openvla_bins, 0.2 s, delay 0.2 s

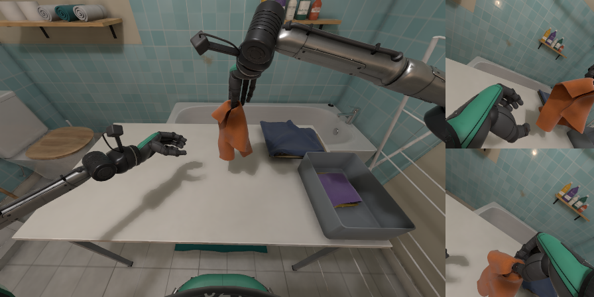R 32 -137 457, -9 64 77, 0 -77 64, 0, tips 15 38 124, 21 52 126, 4 49 126, -12 47 122, -27 49 109. L -135 -7 515, 90 17 41, 19 68 -71, 39, tips 15 -20 124, 21 -74 126, 4 -74 125, -12 -75 122, -28 -77 109. Base. Head 0 41. Camera 574, 0 -71 -70

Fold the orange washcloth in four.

128 128 128 128 128 128 0 128 128 128 128 128 128 128 128 128 128 128 128 128 128 128 134 124 137 129 142 143 98 128 128 128 128 128 128 128 128 128 128 128 128 128 128 128 128 128 128 128 128
